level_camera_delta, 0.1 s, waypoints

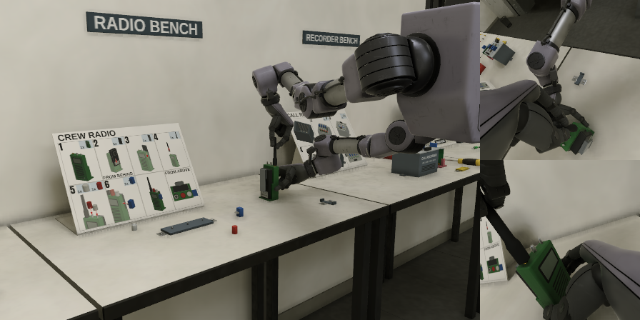R 106 385 1522, -70 50 -51, -59 -1 81, 54, tips 15 13 124, 24 82 126, 5 81 125, -12 43 55, -28 40 51. L 118 234 1504, -31 95 -8, -92 -32 -23, 1, tips 15 -38 124, 21 -55 126, 5 -52 125, -12 -43 56, -28 -40 51. Base. Camera 1229, 0 19 98, 100 1 0

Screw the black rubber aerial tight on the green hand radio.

R500502500500500500486t502534492i501484498m498482495r500500500l500500500 L500500499499498500499t500493498i499505498m500501500r500501500l500500500 B500500500
